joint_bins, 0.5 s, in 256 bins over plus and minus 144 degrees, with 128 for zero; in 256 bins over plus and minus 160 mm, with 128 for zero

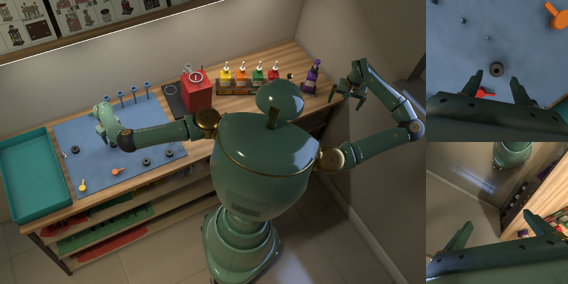R joints 126 57 -95 114 -112 127 -166, 397 -261 1186, 0 0 -100, 0 100 0, 110. L joints 107 126 -119 77 112 -81 42, 61 728 874, 0 1 -100, -92 40 0, 60. Torso joints 349. Base. Camera -797 -25 2451, 53 15 -83, 33 -94 4

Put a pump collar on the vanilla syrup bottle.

128 128 128 128 128 128 128 255 136 127 119 123 125 132 125 125 129 128 128 128
